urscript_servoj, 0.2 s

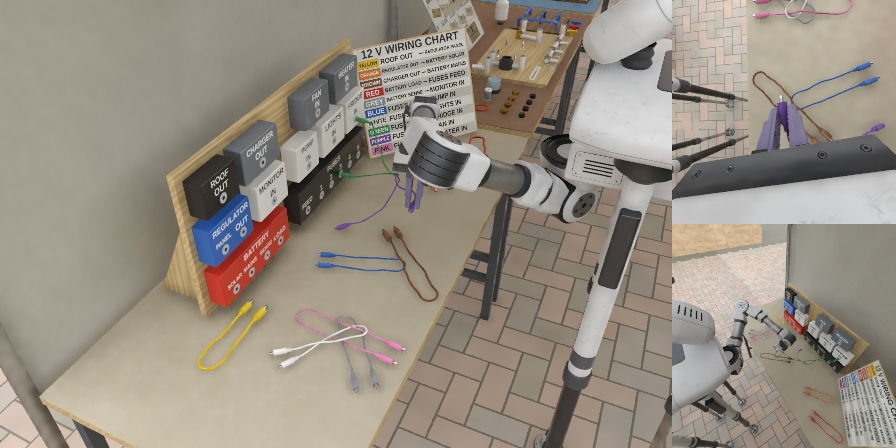R joints -56 118 88 129 71 104 9, 574 32 180, -10 49 -86, 98 18 -1, 12. Torso joints 655. Base. Camera 145 1166 1051, 39 -69 -61, -88 -46 -4
servoj([-0.9698, 2.0587, 1.5316, 2.2494, 1.2325, 1.8224, 0.1599])
rq_move(227)
set_torso([0.655])
set_base([0.000, 0.000, 0.0000])

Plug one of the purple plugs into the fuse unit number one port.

servoj([-0.9673, 2.0577, 1.5315, 2.2472, 1.2396, 1.8231, 0.1725])
rq_move(255)
